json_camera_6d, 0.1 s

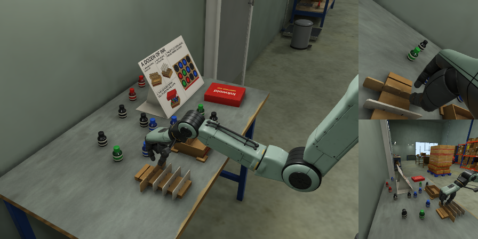R -83 147 1150, -7 78 62, -75 -45 48, 6, tips 20 38 149, 21 74 151, 8 53 89, -14 49 79. Base. Camera 842, -1 -83 -56
{"arm": {"position": [-0.083, 0.147, 1.150], "rotation": [-0.659, 0.427, -0.619, -0.749, -0.452, 0.485], "gripper": 0.006, "thumb": [0.020, 0.038, 0.149], "index": [0.021, 0.074, 0.151], "middle": [0.008, 0.053, 0.089], "ring": [-0.014, 0.049, 0.079]}, "base": [0.000, 0.000, 0.000]}

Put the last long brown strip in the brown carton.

{"arm": {"position": [-0.091, 0.157, 1.142], "rotation": [-0.658, 0.426, -0.621, -0.749, -0.452, 0.485], "gripper": 0.006, "thumb": [0.020, 0.039, 0.149], "index": [0.021, 0.074, 0.151], "middle": [0.008, 0.052, 0.089], "ring": [-0.014, 0.049, 0.079]}, "base": [0.000, 0.000, 0.000]}
